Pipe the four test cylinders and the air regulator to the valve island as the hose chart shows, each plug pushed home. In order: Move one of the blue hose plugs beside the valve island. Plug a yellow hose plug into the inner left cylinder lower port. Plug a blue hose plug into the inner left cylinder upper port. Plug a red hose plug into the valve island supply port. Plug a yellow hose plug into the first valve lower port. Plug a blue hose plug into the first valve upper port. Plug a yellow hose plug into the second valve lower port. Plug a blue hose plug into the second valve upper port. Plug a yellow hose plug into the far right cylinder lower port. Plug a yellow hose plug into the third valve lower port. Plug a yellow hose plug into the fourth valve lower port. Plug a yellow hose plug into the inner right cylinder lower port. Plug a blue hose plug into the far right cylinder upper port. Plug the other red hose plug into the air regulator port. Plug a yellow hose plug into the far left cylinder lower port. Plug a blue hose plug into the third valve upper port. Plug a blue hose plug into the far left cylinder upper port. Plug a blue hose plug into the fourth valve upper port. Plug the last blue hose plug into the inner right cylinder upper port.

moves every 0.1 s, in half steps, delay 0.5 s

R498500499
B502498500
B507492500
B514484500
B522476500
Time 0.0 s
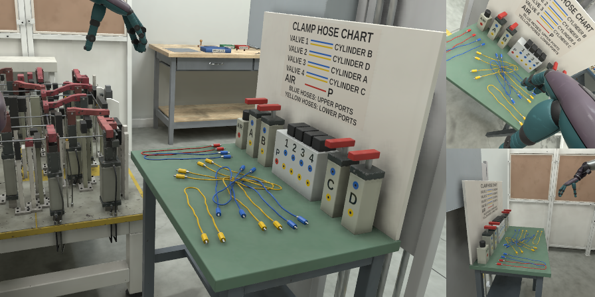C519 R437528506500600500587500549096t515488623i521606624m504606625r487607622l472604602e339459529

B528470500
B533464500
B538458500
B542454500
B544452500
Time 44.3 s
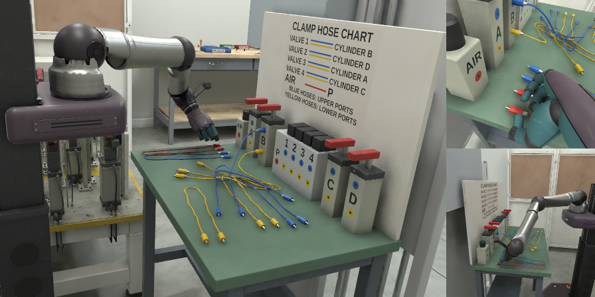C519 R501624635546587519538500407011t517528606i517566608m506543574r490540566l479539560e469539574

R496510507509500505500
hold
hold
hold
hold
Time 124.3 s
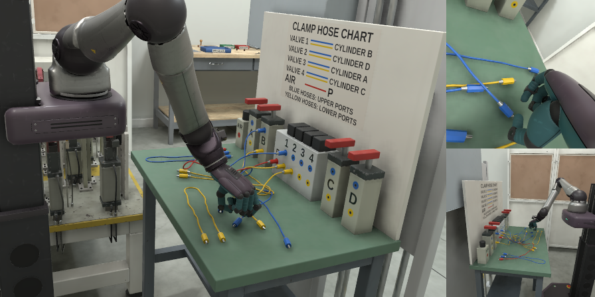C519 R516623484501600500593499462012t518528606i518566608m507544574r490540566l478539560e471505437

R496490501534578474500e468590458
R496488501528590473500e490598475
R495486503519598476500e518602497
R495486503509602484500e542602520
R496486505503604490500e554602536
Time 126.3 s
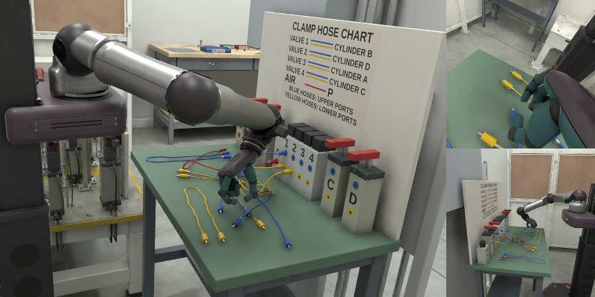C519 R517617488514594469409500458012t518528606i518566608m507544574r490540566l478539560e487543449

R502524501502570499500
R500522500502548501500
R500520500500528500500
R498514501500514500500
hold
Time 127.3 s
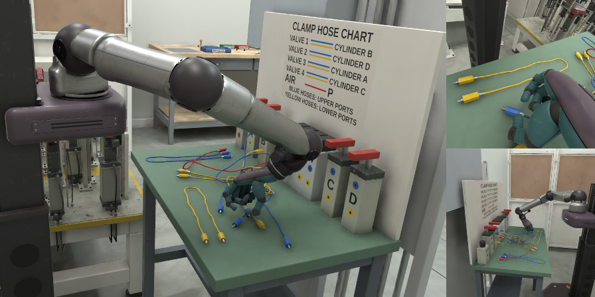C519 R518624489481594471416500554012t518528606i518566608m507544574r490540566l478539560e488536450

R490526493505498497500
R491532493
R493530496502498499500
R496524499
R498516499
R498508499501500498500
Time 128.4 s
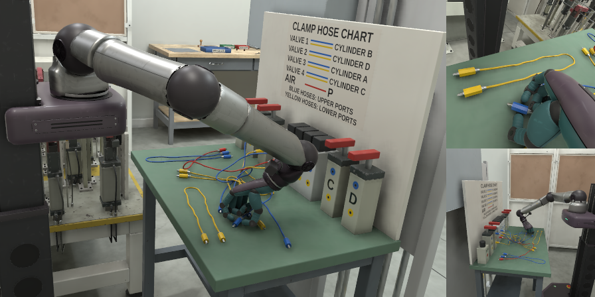C519 R517631488483595473415500553012t518528606i518566608m507544574r490540566l478539560e487540449

Rt500502500i500498500
Rt500505500i501495500
hold
Ri501495500
Rt500502500i500495500
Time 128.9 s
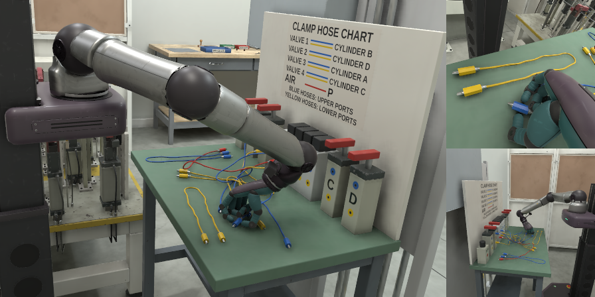C519 R517632488483595473416500553012t518528606i518566608m507544574r490540566l478539560e487540448

Ri500495500
Rt500499499i500499499
Rt501511494i502490493m500500498r500500498l501500498
Rt502521487i504481486m500500497r500500497
Rt503525484i505478484m500500497l501500497
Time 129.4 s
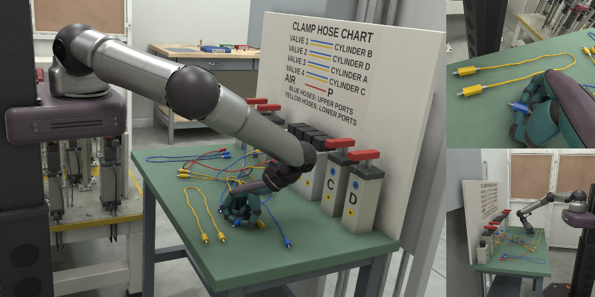C519 R517632488483595473416500553004t518533606i519560608m507544574r490540566l478539560e487540448

Rm500500497r500500497
R498494499t504525483i506476482m500500497r500500497l501500497
R498488499500498500500m500500497r500500497
R498474501500492500500i506475481m500500497r500500497l500500498
R498460501500482500500t503524483m500500497r500500497l500500498
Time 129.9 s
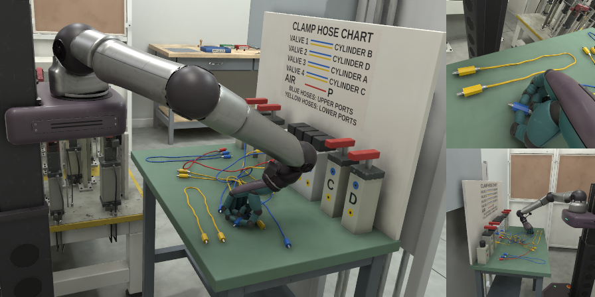C519 R517632488483595473416500553001t518534605i519557606m507544573r490540564l479539558e487540448

R501448511500466500500
R507440521500450500500m500500497r500501498l500501498
R511438534498434499500
R516442546498422499500e540460559
R520450553498416499500m500501498r499501499l500501499e544460573
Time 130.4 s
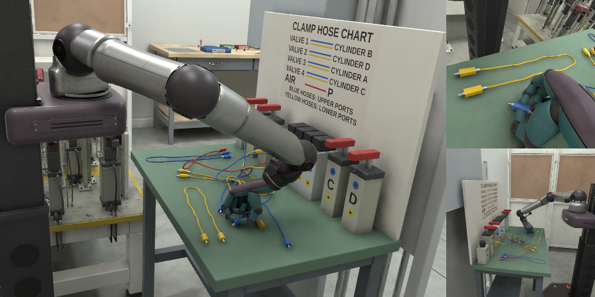C519 R517630488484595473415500552000t518536605i518558608m507544568r491540560l479539555e487539448

R523458560500412500500e545446585
R524464563500412500500e541440590
R526468563498412499500r500502499l500501499e534446586
R526470563498412499500e529444589
R528472564498412499500e522444585
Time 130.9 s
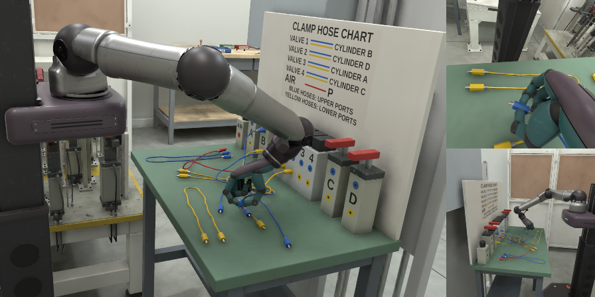C519 R519619492494595469402501520000t518536605i518558608m507544564r491540557l479540552e492531454

R530474564498412499500e516448577
R530476564500412500500
R530478564500414500500
R530478564500414500500
R530482564505414495500
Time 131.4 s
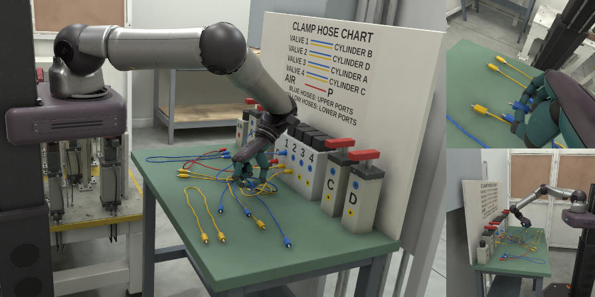C519 R525612504514595471409501459000t518536605i518558608m507545563r490543556l478542551e499520471

R530482564513416491500
R530486564527420487500e485466473
R532488563540426484500e479474442
R534492564553434488500e473488418
R536496564561440490500e469504402
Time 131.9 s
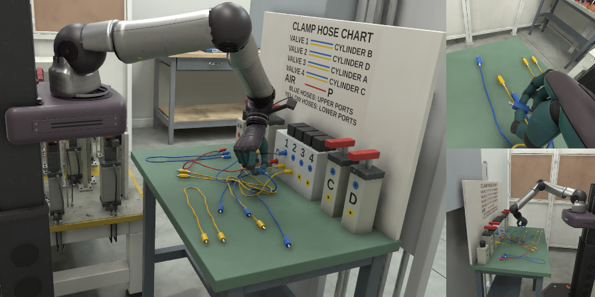C519 R532608518528595484449501414000t518536605i518558608m507545563r490543556l478542551e502511484

R536502564562446494500
R538508565559454498500
R537516560548464501500
R536522551537476502500
R529524539522486502500
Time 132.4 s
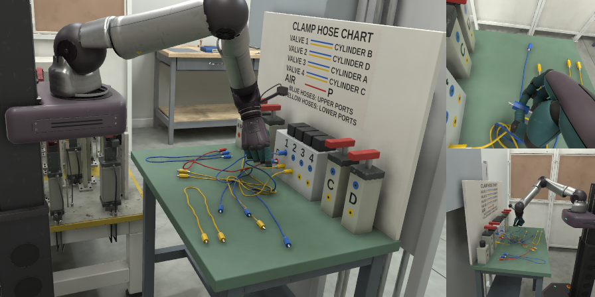C519 R540605532535591520502520402000t518536605i518558608m507545563r490543556l478542551e499505479

R520520526
R510512515
hold
hold
hold
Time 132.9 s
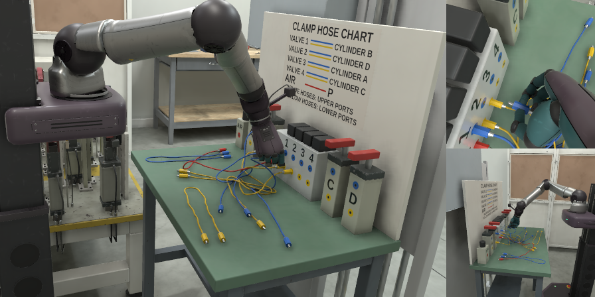C519 R548608547523575562531554422000t518536605i518558608m507545563r490543556l478542551e496513465

R509498505498494506500
R518498509497488510500
R523498513497488510500
R520500512
R514500508
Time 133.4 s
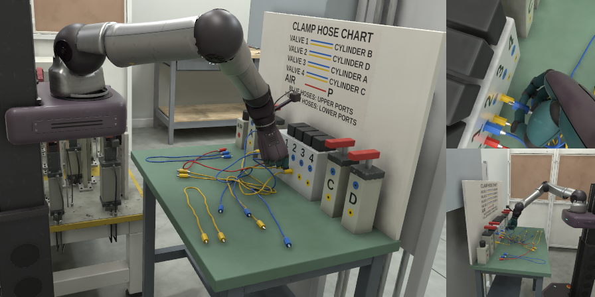C519 R550610550522573565532557424000t518536605i518558608m507545563r490543556l478542551e496515466

R513498506t502524484i506475480
R511496505
R511496505
hold
hold
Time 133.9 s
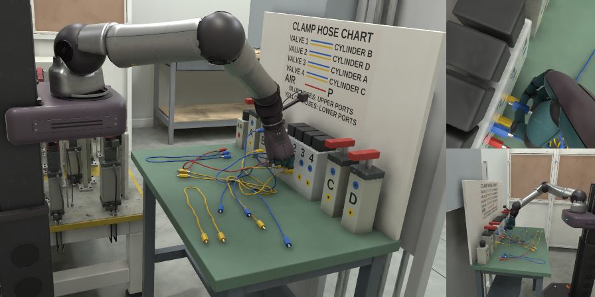C519 R553610552515575565534558426000t518536605i518558608m507545563r490543556l478542551e498516468

hold
hold
R503494505498508508500
R504494507494516513500
R508492508494516513500
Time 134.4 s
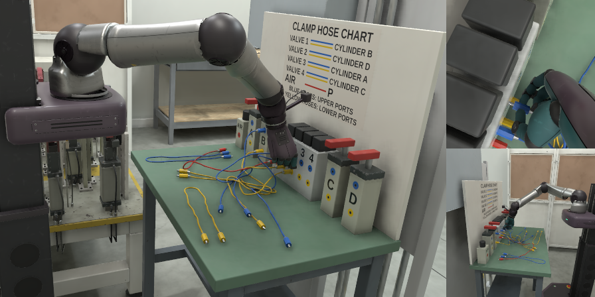C519 R555610553514575565534558426000t517536605i518558608m507545563r490543556l478542551e498517470

R511492511
R518492511
R522492512
R525492515
R527492516t507523483
R521494514
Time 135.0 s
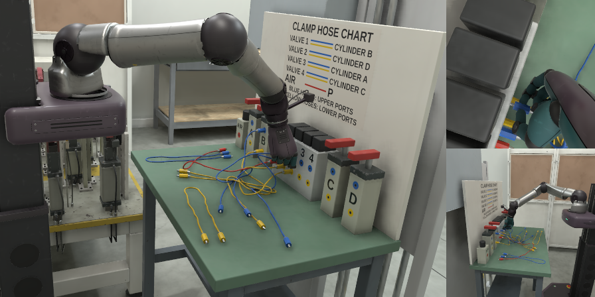C519 R555610553514577562526558423000t516536605i518558608m507545563r490543556l478542551e499517473

R518492511
hold
hold
hold
R507492506t504512493i503485492e501504498
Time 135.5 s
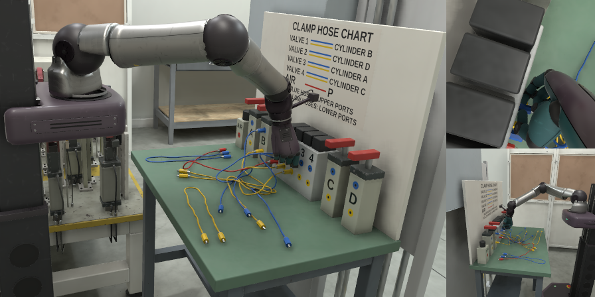C519 R558610554514578561523557421000t513537605i518559608m507545563r490543556l478542551e501518475

R499492504t501500500i500499500
R497492503t500498500i500502500
R495494503t500495500i500503500
R492492498t501492501i500505499m500499503r500499502l500499501
R491484489t503493502m500499507r500497503l501497503
R480470474495504496500i499503499m500498507r500498506l500499504
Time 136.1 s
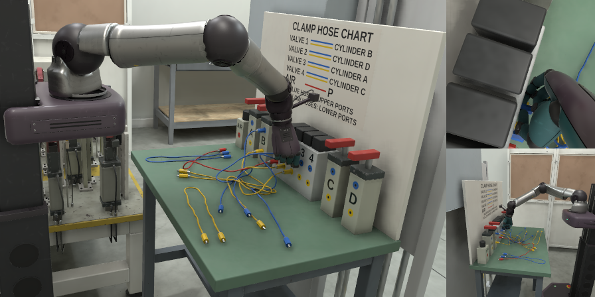C519 R558609554514578561523558422000t513537605i518560608m507545563r490543556l478542551e500519475

R464458457490510493500t503498501i500501499m500499507r500499504l500499503
R436456439477524485500i500499500m499500505r500500503l500501504
R414468422466536480500r500500502l501499504e479420507
R412488399451552476500r500500502l501499504e490430535
R425506375441564473500m500500501r500500502e503458555
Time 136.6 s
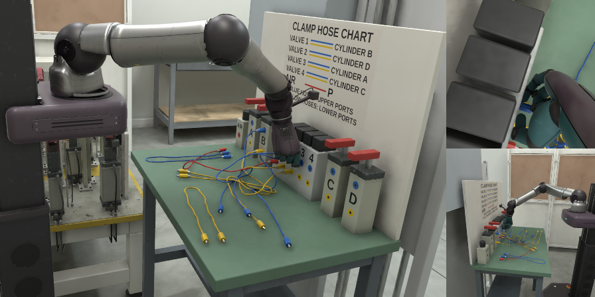C519 R558608554514578561524558422010t515529606i518566608m507544567r490541558l478540553e500518474

R441520361436574476500r500500502e517490565
R453530354436582482500r500500502e526522563
R460538352446590491500e526546540
R462548352461598498500e522560512
R464558359477600502500e514570481
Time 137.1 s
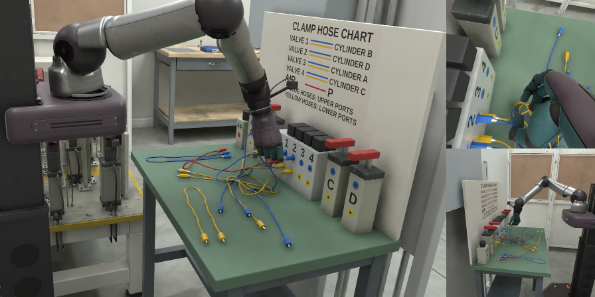C519 R545602538534586539510538408011t517528606i518566608m506543573r490540563l479539559e496504472

R466566370489596503500e507574460
R473570397495582503500e504576462
R481570426498564501500e504572472
R488558459500542500500
R493540481500522500500
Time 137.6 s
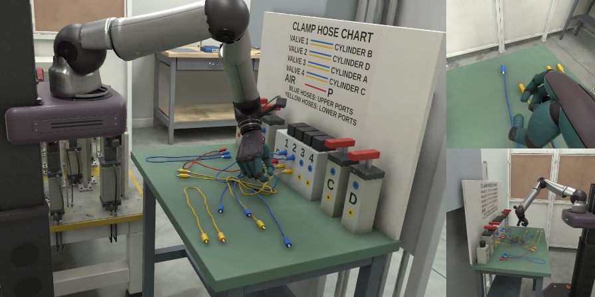C519 R536611504545586476449503414011t517528606i518566608m506543574r490540566l479539559e500510480

R495522495
hold
R498502499
hold
hold
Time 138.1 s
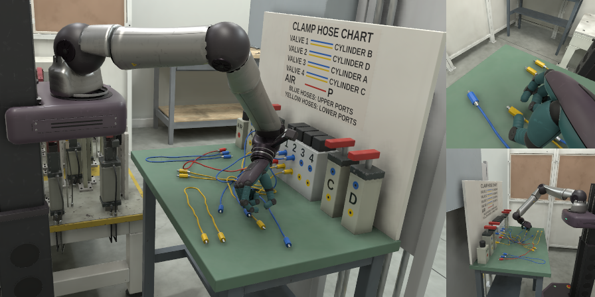C519 R531624489530586458418500443011t517528606i518566608m506543574r490540566l479539559e501522475

hold
R498512493498500499500
R499524489
R497534487
R498532491499500498500
R495524495
R493516496
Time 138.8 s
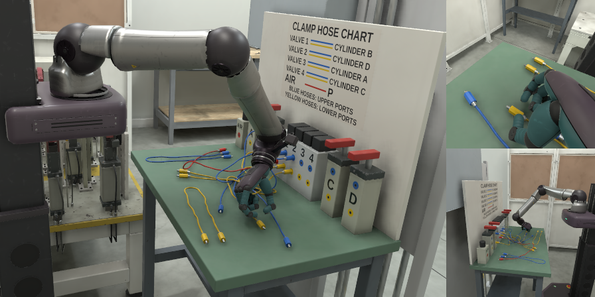C519 R531625488529586458417500444011t517528606i518566608m506543574r490540566l479539559e501523475

R492508498
hold
hold
hold
hold
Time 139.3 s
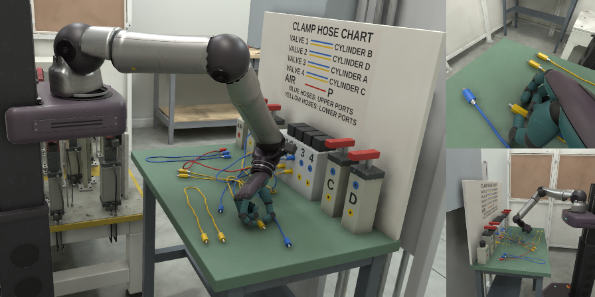C519 R531630486530585457417500444011t517528606i518566608m506543574r490540566l479539559e502527475

Rt501505500i501495500
hold
Ri500495500
Rt500502500i500495500
Rt500498500i500499500
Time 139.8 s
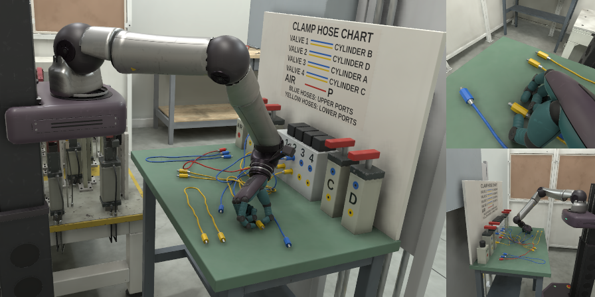C519 R531632486530585457417500444011t517528606i518566608m506543574r490540566l479539559e502528475

Rt501506496i502492495m500500499r500500499l500500499
Rt502516491i504484489m500500497r500500497l500500497
Rt503523486i505479485
Rt502520488i504482487m500500497r500500497l501500497
R498494499t502518490i504483490m500500497r500500497l501501498
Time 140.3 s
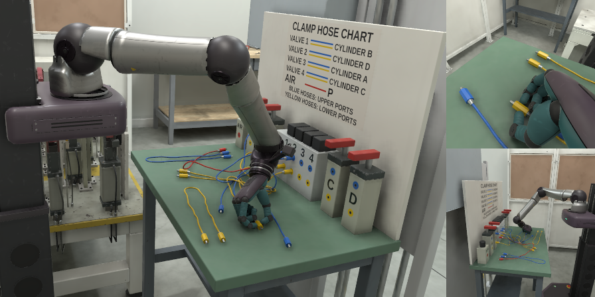C519 R531632486530585457417500444004t518533607i518560609m506543574r490540566l479539559e502528475

R498486499500496500500t502514493i503486493m500500497l501501498
R498470499500488500500t501512494i502488494m500500497r500500497l500500498
R502454499500476500500i503488493m500500497l500500498
R517446492500458500500m500500497r500501497l500500498
R533444486500440500500
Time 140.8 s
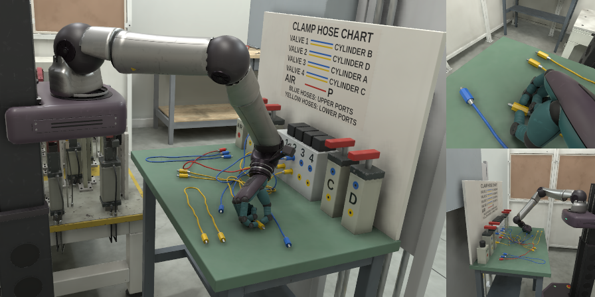C519 R531632486530585457417500444001t518534606i518558607m506543571r490540563l479539556e502528475

R551452481500426500500t502512493i496488492m500501497l500501498e482432483
R562462478500416500500t503512492r499501499e476438473
R569474476507414496500
R573482475521416493500t505516490i495487490m500501499r499501499l500501499
R573488475537422494500t505518488i495484488r500501499
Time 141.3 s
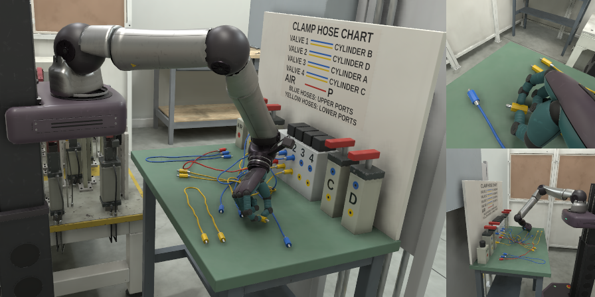C519 R532626486535585461424500435001t517534607i525557608m506543566r491540559l479540553e501521474

R573490475553428496500t506520486i498481485
R575492475564436501500t505523484i504479484r500501499
R575492477569442505500t504525482i505477482
R570492480566452508500t504526481i506476481e437520412
R566490485560460508500e450554420
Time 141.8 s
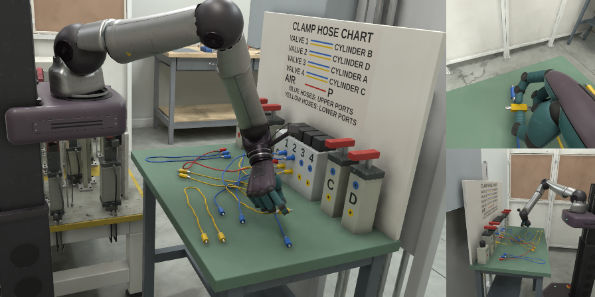C519 R547619482551585493475507403002t517535606i521558608m506545563r490542556l478541551e493506464

R565492489554466509500i506477482e453602416
R569498498553468511500
R572504510554470515500
R562512523548474513500
R546518536537480510500
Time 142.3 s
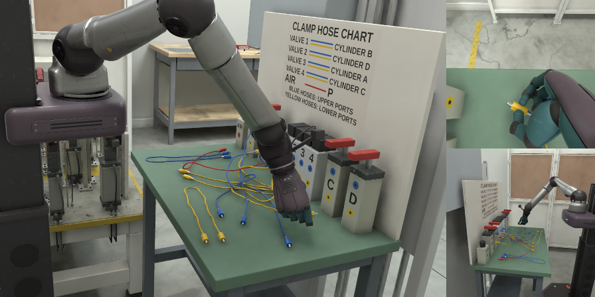C519 R561618480540578548513548413001t519535606i518557608m506545563r490543556l478542551e479506445

R527518537521488506500
R515512529
R507506519t502524482i505478482
R502502509t502520486i505481486m500500499r500501499
Rt501516489i503484489m500501498r500501498l500501499
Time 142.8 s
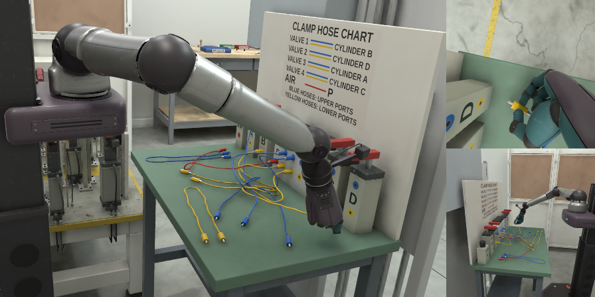C519 R573618482522560577522573436001t520535606i518557608m506545562r490543556l478542551e476529437

Rt501512492i503488492
Rt500511493i502489493r500501500
Rm500500501r500500501l500500501
hold
R499498504500498500500t500509495i502492495
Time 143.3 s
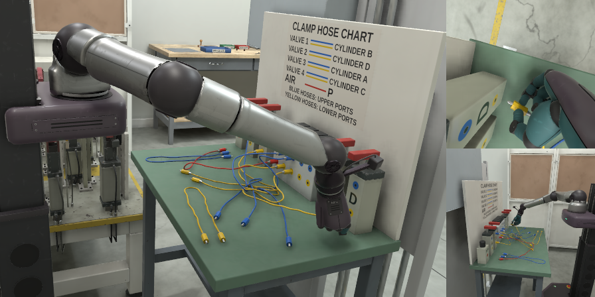C519 R577620487516553583523580444001t520535606i518557608m506545562r490543555l478542550e479538440

R504498507t500507496i502493496m500499501l501499500
R507500512499496502500t499505497i501494497
R508500515499496502500t499504497i500495497
R510500515499496502500i500496497
R511498511t500504498i501496498
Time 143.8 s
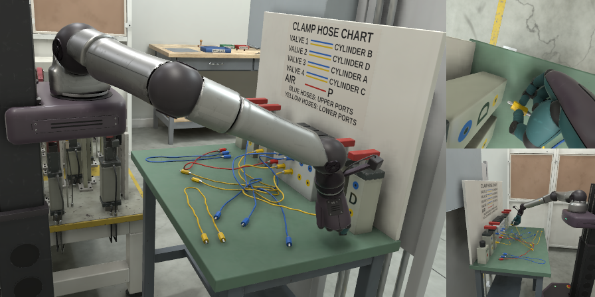C519 R577621487516553583523580444002t520534606i518557608m506546561r490544555l478543550e480538440

R510498509t500503498i501496498
R510496507
R509496507i500497498l500500501
R507498504m500500501r500500501
R506498502
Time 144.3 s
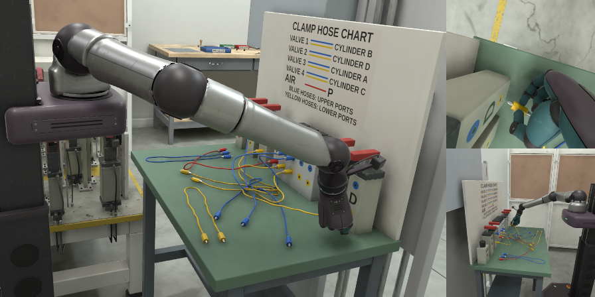C519 R579621489514554583524580445002t519534606i518557608m506545562r490543555l478542550e482539443

R503496497t499502499
R504494495
R502494492t500503498i501496498
R502496492t501504498i501495498
R505496491t501505497i501494497
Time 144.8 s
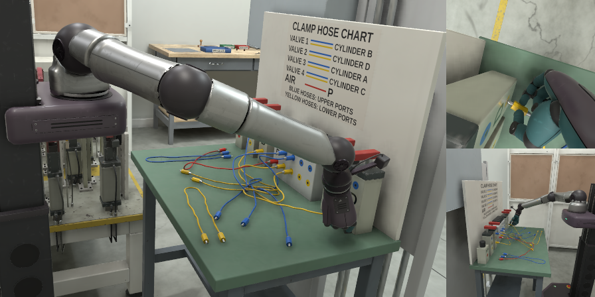C519 R581621491513554583524580445002t519534606i518558608m506545563r490543556l478542551e484540445

Rt501506497i501493497
Rt501507497i501493496
Rt502507496i502492495m500500499r499500499
R498498501
R497498503
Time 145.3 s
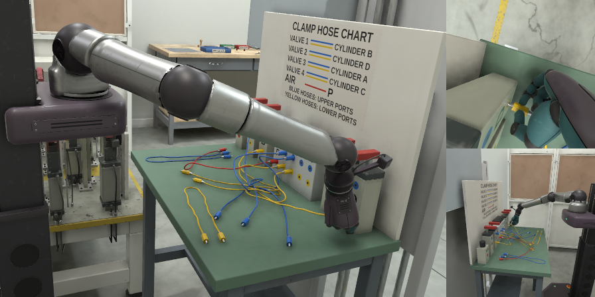C519 R582621489513554583524580445002t518534606i518558608m506545563r490543556l478542551e484540446

hold
hold
hold
hold
hold
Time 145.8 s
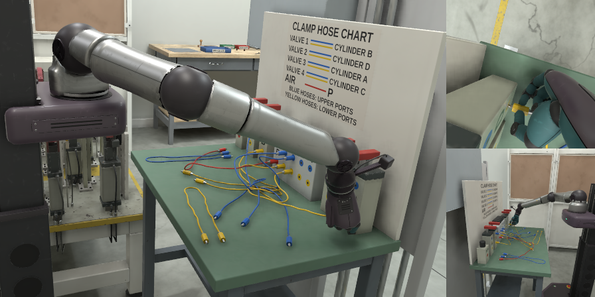C519 R582620489513554583524580445002t518534606i519558608m506545562r490543556l478542551e484540446

hold
R499494502495502511500t501510494i501490494m500500501
R501492502490506520500t502519489i503483488m500500502r500499501l501500501
R505492504490506520500t504526482i506477482
R509492505m501500500l501500500
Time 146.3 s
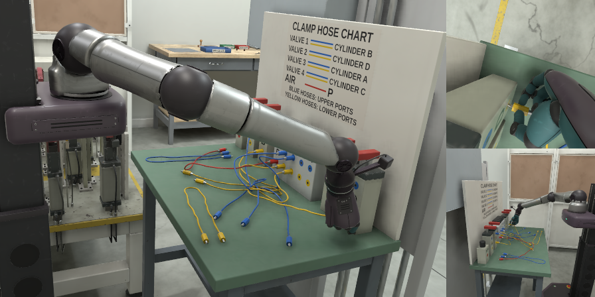C519 R582621489513554583524580445002t518534606i519558608m506545562r489543556l478542551e484540446

R513494506t504527481i506475481m500500499r500501499l500500499
R517494507
R521496508t504527480i506475480
R522496510i507474479
R526496511500500500500
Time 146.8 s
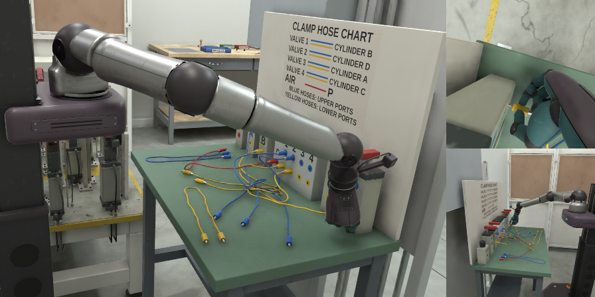C519 R582620489511557581516580442002t518534606i518558608m506545564r490542557l478542552e487538449

R526496511
R522496510t507525482i507473477
hold
hold
hold
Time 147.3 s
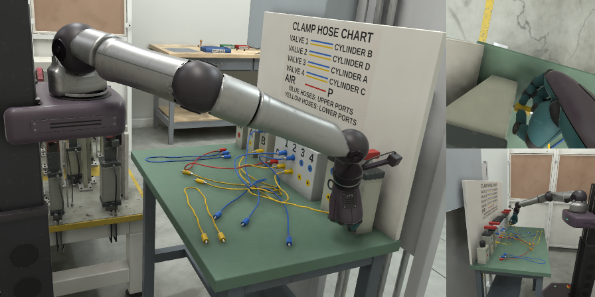C519 R584620490510559580514579441001t514536605i518558609m506545563r490543556l478542551e490539453

R505494504t507521486i506476481
R498494499t503510495i502488494
R496494499t500499500i500501500
Rt500497500i500503500
R497492497t500495500i499505500
R493488490t501492502i499508499m500499504r500498503l500499503
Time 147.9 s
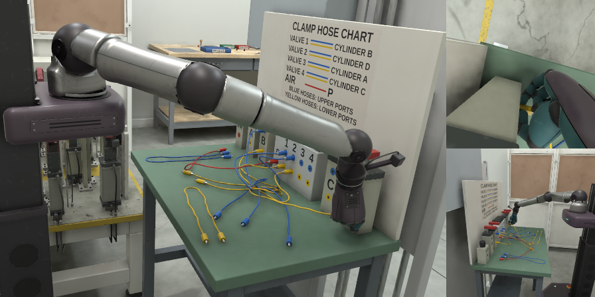C519 R585620491509559580513579441000t513537605i518559610m506545563r490543556l478542551e491539455

R485478471495498496500t503495501i499506498m500498507r500497504
R473468455490494493500t504497501i500502498m500498507r500498507l501498506
R446464450475488485500m500500506l501500503
R416464458463482477500i500498500m500501504r500499503l500501503
R395476489449474467500m500501503r500500502l500500502
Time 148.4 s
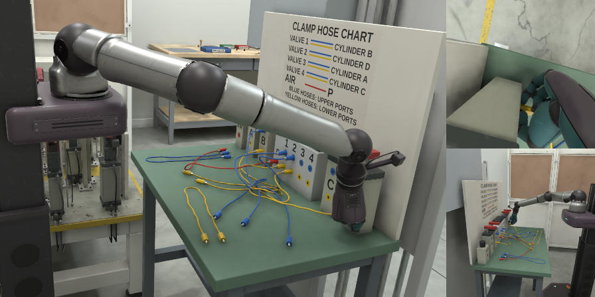C519 R586619491510558581514579441004t513534605i518562610m506545563r490543556l478542551e491538453

R385486524441468459500r500500502
R393496549446466456500m500500501r500500502e488340536
R405500557455466459500r500500502l501500501e503368555
R417502558465468463500l501500501e504424538
R422502557469464462500e493480502
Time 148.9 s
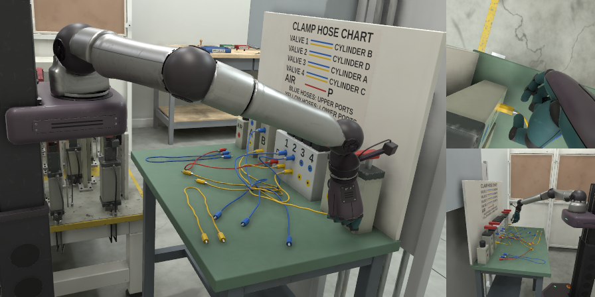C519 R577614482511569572525568431011t517528606i517566608m506543573r490540563l478541557e481523442

R422502563472458459500l500499501e478540459
R421500569475450456500e468570437
R418496579482436460500e459570432
R411496587492422471500e454550442
R404498592497410482500
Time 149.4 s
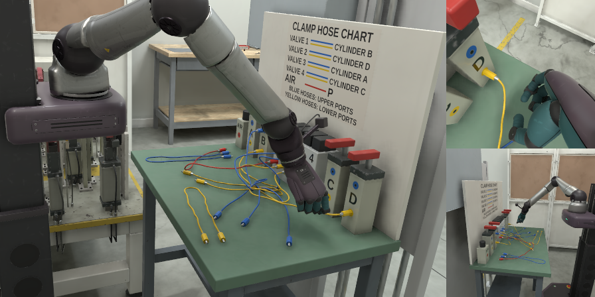C519 R558614490520586547556530422011t517528606i517566608m506543574r490540566l479540559e479501447

R398502592500402492500
R396504591501400496500
R396504589501398498500
R396504589500398500500
R396506589500398500500
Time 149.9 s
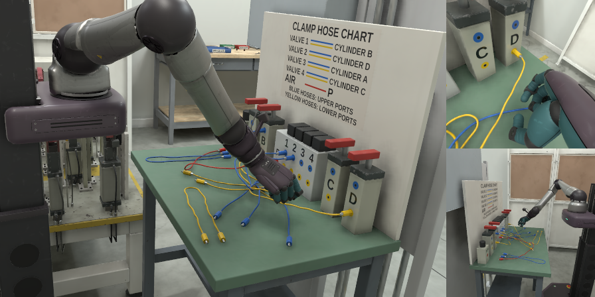C519 R542615504522587544587502451011t517528606i517566608m506543574r490540566l478539560e472511436

R396506591500398500500
R396506591500400500500
R398510590500404500500
R403516587502408501500
R420528571502422501500
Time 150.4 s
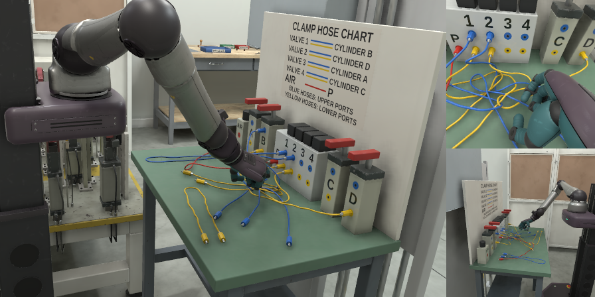C519 R520615523491587549598500518011t517528606i517566608m506543574r490540566l478539560e469511434

R442538552502440501500
R465538530500462500500
R481532516500478500500
hold
R498510501
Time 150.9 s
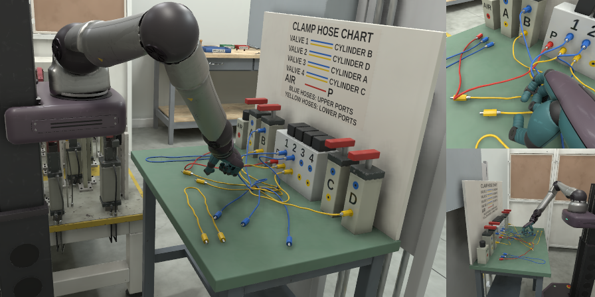C519 R500617540464587534570500572011t517528606i517566608m506543574r490540566l478539560e477514440

hold
hold
hold
R497502503
R496508505500498500500
